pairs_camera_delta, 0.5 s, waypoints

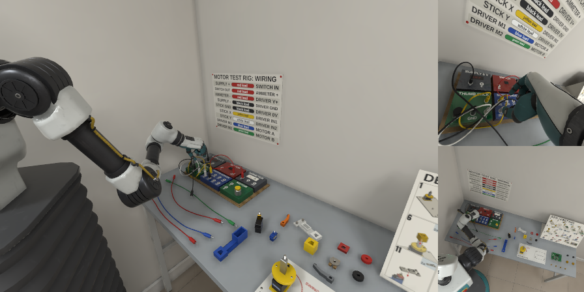R -93 50 999, 22 79 58, 93 -34 11, 18, tips 15 24 124, 15 70 125, 6 43 74, -10 40 66, -21 39 60. Base. Camera 580, -7 -91 -41

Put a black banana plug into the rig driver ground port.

position x=-34 y=+67 z=-89 rotation rx=-30.5 ry=+3.4 rz=-1.7 grip=+1 thumb thumb_x=+1 thumb_y=+0 thumb_z=+0 index index_x=+0 index_y=+0 index_z=+0 middle middle_x=+0 middle_y=+0 middle_z=+0 little little_x=+0 little_y=+0 little_z=+0 | base forward=+0 left=+0 turn_left=+0.0
